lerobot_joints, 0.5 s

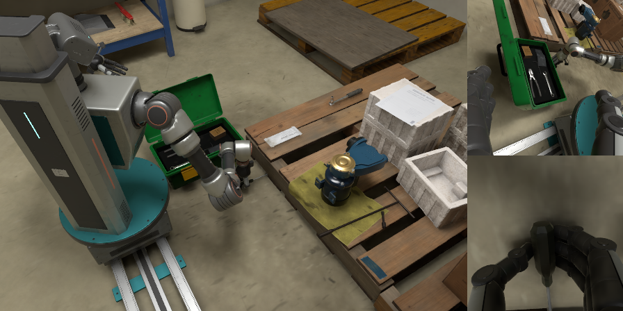R joints -23 34 -3 105 33 -81 -26, 297 -471 25, -4 5 -100, 80 60 0, 21, tips 0 -21 145, 23 17 147, 0 18 147, -23 18 147. L joints 30 23 -10 128 91 -97 95, 487 96 489, -3 -86 -51, -87 -23 43, 126, tips 0 76 145, 23 -74 147, 0 -74 147, -23 -74 147. Torso joints 133. Base. Camera -806 -661 1399, 68 13 -72, 15 -99 -4
{"right_j1.pos": -22.7, "right_j2.pos": 33.5, "right_j3.pos": -2.9, "right_j4.pos": 105.5, "right_j5.pos": 33.2, "right_j6.pos": -80.6, "right_j7.pos": -26.4, "right_grip.pos": 17, "right_thumb_x.pos": 0.0, "right_thumb_y.pos": -21.1, "right_thumb_z.pos": 144.8, "right_index_x.pos": 23.0, "right_index_y.pos": 17.4, "right_index_z.pos": 146.9, "right_middle_x.pos": 0.0, "right_middle_y.pos": 17.6, "right_middle_z.pos": 146.7, "right_ring_x.pos": -23.0, "right_ring_y.pos": 17.6, "right_ring_z.pos": 146.6, "left_j1.pos": 30.0, "left_j2.pos": 23.0, "left_j3.pos": -10.5, "left_j4.pos": 128.3, "left_j5.pos": 90.8, "left_j6.pos": -96.5, "left_j7.pos": 95.2, "left_grip.pos": 100, "left_thumb_x.pos": 0.0, "left_thumb_y.pos": 75.7, "left_thumb_z.pos": 144.9, "left_index_x.pos": 23.0, "left_index_y.pos": -74.1, "left_index_z.pos": 146.5, "left_middle_x.pos": 0.0, "left_middle_y.pos": -74.1, "left_middle_z.pos": 146.5, "left_ring_x.pos": -23.0, "left_ring_y.pos": -74.1, "left_ring_z.pos": 146.5, "t1.pos": 133.2, "forward.pos": 0.0, "left.pos": 0.0, "turn_left.pos": 0.0}

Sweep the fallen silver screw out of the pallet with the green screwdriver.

{"right_j1.pos": -18.0, "right_j2.pos": 36.1, "right_j3.pos": -2.5, "right_j4.pos": 99.5, "right_j5.pos": 36.9, "right_j6.pos": -80.1, "right_j7.pos": -29.7, "right_grip.pos": 5, "right_thumb_x.pos": 0.0, "right_thumb_y.pos": 1.1, "right_thumb_z.pos": 135.5, "right_index_x.pos": 23.0, "right_index_y.pos": 4.6, "right_index_z.pos": 142.0, "right_middle_x.pos": 0.0, "right_middle_y.pos": 5.6, "right_middle_z.pos": 142.6, "right_ring_x.pos": -23.0, "right_ring_y.pos": 4.7, "right_ring_z.pos": 141.7, "left_j1.pos": 30.0, "left_j2.pos": 23.0, "left_j3.pos": -10.4, "left_j4.pos": 128.3, "left_j5.pos": 90.9, "left_j6.pos": -96.5, "left_j7.pos": 95.2, "left_grip.pos": 100, "left_thumb_x.pos": 0.0, "left_thumb_y.pos": 75.8, "left_thumb_z.pos": 144.8, "left_index_x.pos": 23.0, "left_index_y.pos": -74.1, "left_index_z.pos": 146.5, "left_middle_x.pos": 0.0, "left_middle_y.pos": -74.1, "left_middle_z.pos": 146.5, "left_ring_x.pos": -23.0, "left_ring_y.pos": -74.1, "left_ring_z.pos": 146.5, "t1.pos": 133.2, "forward.pos": -0.1, "left.pos": 0.0, "turn_left.pos": 0.0}
